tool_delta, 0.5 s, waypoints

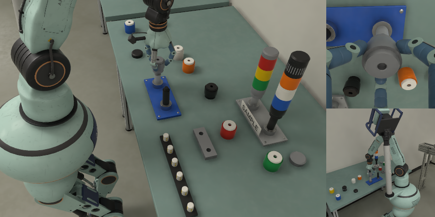R -11 682 871, 0 100 0, 28 0 96, 42, tips 0 -28 145, 26 16 146, -25 15 146. Base. Camera 804, 1 73 69, 100 -1 0

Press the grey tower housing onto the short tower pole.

R500500515500500500485t500531484i459478471m539479473 B500500500
